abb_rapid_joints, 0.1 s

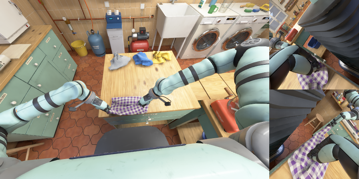R joints 85 55 -114 121 90 -18 -19, 304 -87 881, 0 0 -100, -14 99 0, 0, tips 11 41 103, 18 40 105, 3 43 106. L joints 32 60 -48 124 114 -77 -34, 287 141 908, -2 -5 -100, 34 94 -5, 0, tips 15 -41 102, 16 -49 106, 4 -37 101. Torso joints 308. Base. Head -6 54. Camera 97 -7 1423, 53 -6 -85, -10 -100 1
T_ROB_R: MoveAbsJ [85.1,55.0,-114.1,121.5,89.9,-18.3,-18.5], vmax, fine, tool0;
T_ROB_R: g_MoveTo 0.0;
T_ROB_R: Set_thumb [10.7,41.2,103.0];
T_ROB_R: Set_index [18.0,39.7,104.7];
T_ROB_R: Set_middle [3.1,42.5,106.0];
T_ROB_L: MoveAbsJ [32.3,59.5,-47.8,123.5,113.7,-77.1,-34.0], vmax, fine, tool0;
T_ROB_L: g_MoveTo 0.0;
T_ROB_L: Set_thumb [14.8,-40.7,102.0];
T_ROB_L: Set_index [15.9,-48.9,106.4];
T_ROB_L: Set_middle [3.7,-36.8,101.1];
Set_torso [307.9];
Set_base [0.0,0.0,0.0];
Set_head [-5.7,54.4];

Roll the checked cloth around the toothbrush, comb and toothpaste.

T_ROB_R: Set_thumb [12.7,39.2,104.0];
T_ROB_R: Set_index [18.0,40.7,104.7];
T_ROB_R: Set_middle [3.3,41.0,105.1];
T_ROB_L: Set_thumb [15.7,-56.9,93.5];
T_ROB_L: Set_index [16.6,-28.2,97.3];
T_ROB_L: Set_middle [3.7,-36.3,100.5];
